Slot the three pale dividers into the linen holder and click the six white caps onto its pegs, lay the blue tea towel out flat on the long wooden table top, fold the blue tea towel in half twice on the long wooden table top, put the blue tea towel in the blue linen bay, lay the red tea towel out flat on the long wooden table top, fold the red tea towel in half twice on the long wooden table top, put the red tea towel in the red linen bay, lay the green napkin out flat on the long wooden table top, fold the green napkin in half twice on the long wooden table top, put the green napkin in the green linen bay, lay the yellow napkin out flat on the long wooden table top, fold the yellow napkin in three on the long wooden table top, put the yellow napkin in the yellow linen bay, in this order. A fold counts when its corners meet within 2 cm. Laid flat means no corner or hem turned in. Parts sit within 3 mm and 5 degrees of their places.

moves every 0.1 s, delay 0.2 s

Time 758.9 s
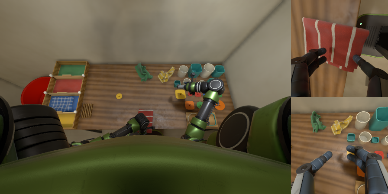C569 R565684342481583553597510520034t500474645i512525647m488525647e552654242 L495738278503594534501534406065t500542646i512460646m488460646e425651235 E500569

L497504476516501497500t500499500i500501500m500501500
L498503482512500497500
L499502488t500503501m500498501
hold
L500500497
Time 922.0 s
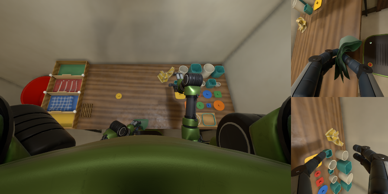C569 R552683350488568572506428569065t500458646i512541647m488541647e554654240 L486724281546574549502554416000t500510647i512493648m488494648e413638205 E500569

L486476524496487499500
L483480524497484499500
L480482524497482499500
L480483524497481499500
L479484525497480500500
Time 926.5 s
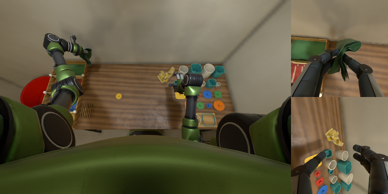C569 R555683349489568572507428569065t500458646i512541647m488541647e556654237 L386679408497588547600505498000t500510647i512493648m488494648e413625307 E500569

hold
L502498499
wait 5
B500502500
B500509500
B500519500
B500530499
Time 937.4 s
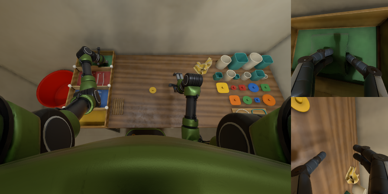C569 R549684346487568572505428569065t500458646i512541647m488541647e552654235 L403703400478586546597524502030t500524645i512477646m488477647e426637292 E500569

L510487500500500490500
L507481500500500492500
L503476499500500494500
L502473498500501495500
L504470496
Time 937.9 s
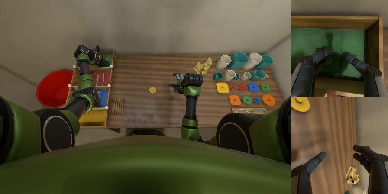C569 R549684346487568572505428569065t500458646i512541647m488541647e552654235 L407699400489588546599511502030t500524645i512477646m488477647e424637293 E500569

L508467494500502497500
L513465492500503499500
L516463490500504499500
L518463489500505500500
L518463489500505500500
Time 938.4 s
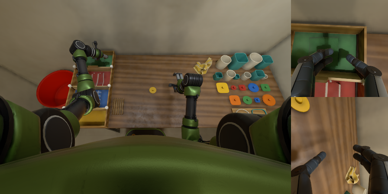C569 R549684346487568572505428569065t500458646i512541647m488541647e552654235 L410687399494588547600507499030t500524645i512477646m488477647e424638291 E500569

L516468490500505500500
L513475492
L509484494
hold
hold
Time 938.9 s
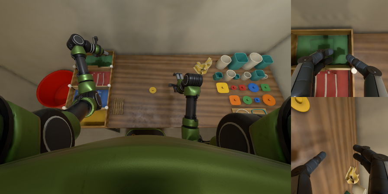C569 R549684346487568572505428569065t500458646i512541647m488541647e552654235 L416675395497588547600507494030t500524645i512477646m488477647e426640289 E500569

hold
L500499499
hold
L500499499500501500500t500505500i500495500m500495500
L503499496501503502500t500513500i500487500m500487500
L507500492501505504500t500517500i500483500m500483500
L514501486502509507500
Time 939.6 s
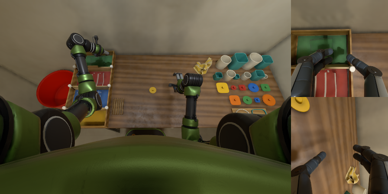C569 R549684346487568572505428569065t500458646i512541647m488541647e552654235 L417674395497588547599507493035t500527645i512475646m488475647e427640289 E500569

L520502480502513510500
L526503474503517513500
L528503471503519514500
L530503469503520515500
L530503469503520515500
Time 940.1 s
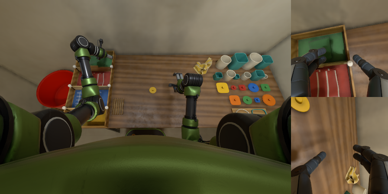C569 R549684346487568572505428569065t500458646i512541647m488541647e552654235 L423675389494586550596519478065t500542645i512460646m488460647e430643285 E500569

L530503470503520516500
L529503470503521516500
L528504470504521515500
L528505469504521514500
L527506466504522513500
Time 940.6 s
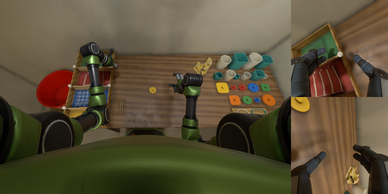C569 R549684346487568572505428569065t500458646i512541647m488541647e552654235 L434676378491583556581539455065t500542645i512459646m488459647e437648274 E500569

L525508464504522512500
L524508463505523511500
L523508463505523511500
L522508463505523511500
L522508463505523511500
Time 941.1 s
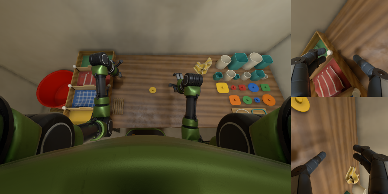C569 R549684346487568572505428569065t500458646i512541647m488541647e552654235 L444679365495578563557554438065t500542645i512459646m488459647e441652261 E500569

L522509463505523510500
L522509464505523510500
L521509464505522510500
L520508466504521510500
L516506472504517508500
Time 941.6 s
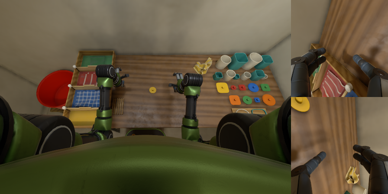C569 R549684346487568572505428569065t500458646i512541647m488541647e552654235 L453682352504573568527565429065t500542645i512459646m488459647e442654245 E500569

L512505479503513506500
L507503487502508503500
hold
hold
hold
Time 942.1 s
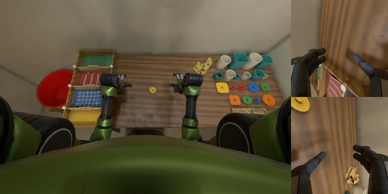C569 R549684346487568572505428569065t500458646i512541647m488541647e552654235 L459685343511571570507569428065t500542645i512459646m488459647e441654234 E500569

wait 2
L497499502499498499500t500496500i500504500m500504500
L494498507498495498500t500495500i500505500m500505500
L488497515497490496500t500495500i500505500m500505500
L484495521496486493500t500495500i500505500m500505500
L479494527496482492500t500495500i500505500m500505500
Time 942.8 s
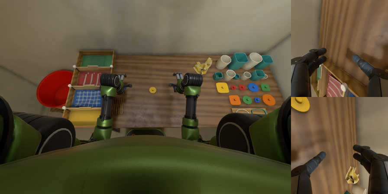C569 R549684346487568572505428569065t500458646i512541647m488541647e552654235 L458685344511571569508569428060t500539645i512462646m488462647e441654235 E500569

L476492530495480490500t500495500i500505500m500505500
L474491532495479490500t500495500i500505500m500505500
L473490533495479490500t500495500i500505500m500505500
L473491532494479490500t500495500i500505500m500505500
L473491532494478490500t500495500i500505500m500505500
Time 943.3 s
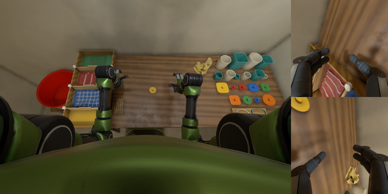C569 R549684346487568572505428569065t500458646i512541647m488541647e552654235 L451682354504574567531562428047t500532645i512469646m488469647e442654246 E500569

L473491531494478490500t500495500i500505500m500505500
L473491531495478490500t500495500i500505500m500505500
L473492531495479489500t500495500i500505500m500505500
L473493531495479489500t500495500i500505500m500505500
L472496531495479488500t500495500i500505500m500505500
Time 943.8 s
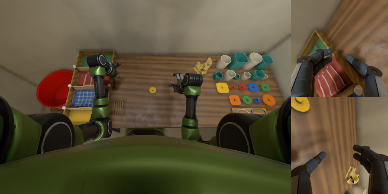C569 R549684346487568572505428569065t500458646i512541647m488541647e552654235 L440680366496580560559551437032t500525645i512476646m488476647e440652261 E500569

L470499530495479488500t500495500i500505500m500505500
L469502530496479488500t500495500i500505500m500505500
L469504530496479488500t500495500i500505500m500505500
L469504530496479488500t500495500i500505500m500505500
L468503530496479487500t500495500i500505500m500506500
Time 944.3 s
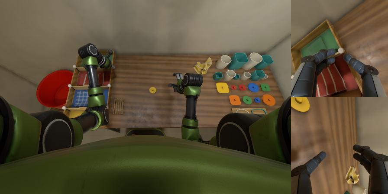C569 R549684346487568572505428569065t500458646i512541647m488541647e552654235 L429679378493584553581536454017t500517645i512483646m488483647e435648275 E500569

L469502529496479487500t500499500i500501500m500501500
L469502529496479487500t500495498i500504499m500505498
L470503529496480487500t500499500i500502500m500502500
L470504529496480488500t500496499i500503499m500504499
L471507526496483488500t500494497i500505498m500505498
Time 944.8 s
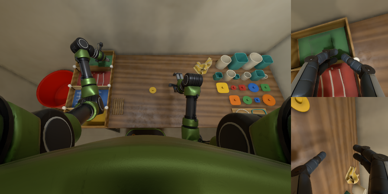C569 R549684346487568572505428569065t500458646i512541647m488541647e552654235 L417680390493589546596519478006t500512645i512488646m488489647e429642286 E500569

L473510522496486489500t500501501i500500501m500499501
L475514517496490490500i500499501m500498501
L479517513495494491500
L484515509496497493500
L489512506497499494500
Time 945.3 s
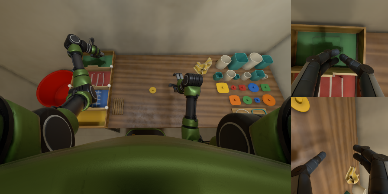C569 R549684346487568572505428569065t500458646i512541647m488541647e552654235 L406684399498592540600502499001t500509645i512491646m488491646e421633297 E500569

hold
hold
hold
L500499499
hold
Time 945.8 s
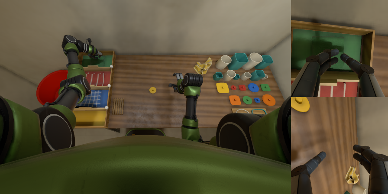C569 R549684346487568572505428569065t500458646i512541647m488541647e553654234 L401689402505593536600495501003t500511646i512490646m488490647e416626303 E500569

hold
L500500499
R500504499e500506502 L501504499e500505501
R500513499e500515502 L501512499e500514501
R501522499e500523502 L501521499e500522501
R501528499e500528501 L501527499e500526501
R501527499e500529502 L501527499e500528501
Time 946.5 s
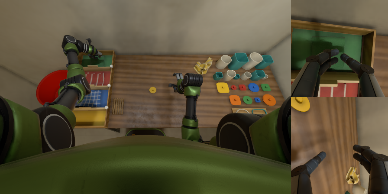C568 R552680353488568572505428569065t500458646i512541647m488541647e554651242 L405686411505593536600494500003t500511646i512490646m488490647e418622312 E500569

R500522499e500524502 L500522499e500523501
hold
hold
hold
R501501499
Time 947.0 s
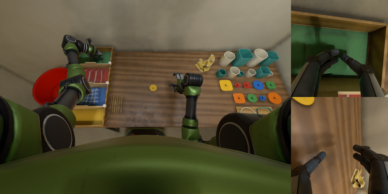C569 R553682351487568572505428569065t500458646i512541647m488541647e556653239 L405688408505593536600494501003t500511646i512490646m488490647e419625309 E500569

hold
L501499499
hold
L501500499
L502503499
L502506500
L503509500
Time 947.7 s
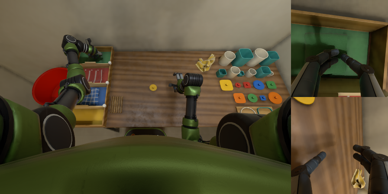C569 R553682351487568572505428569065t500458646i512541647m488541647e556652239 L405687408505593536600494501003t500511646i512490646m488490647e419624309 E500569

L503511500
L502510500
L501509499
L500507499
L500505499
